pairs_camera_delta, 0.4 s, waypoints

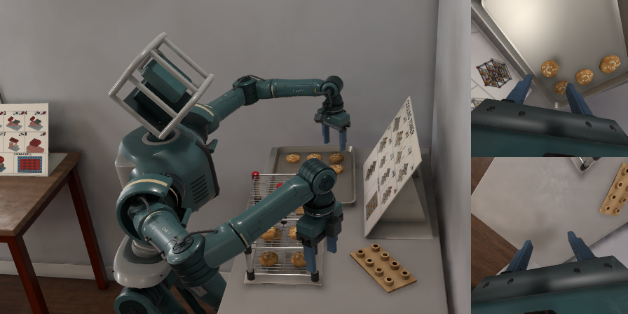R 190 219 1345, 11 86 49, 65 -44 62, 70. L 338 -47 2086, 11 87 49, -58 -34 74, 68. Base. Camera 1127, -11 -87 -49

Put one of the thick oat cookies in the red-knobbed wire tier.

R: position x=+0 y=+0 z=+0 rotation rx=-0.1 ry=+0.0 rz=+0.0 | L: position x=+13 y=+85 z=+52 rotation rx=-0.1 ry=-0.1 rz=+0.0 | base forward=+0 left=+0 turn_left=+0.0
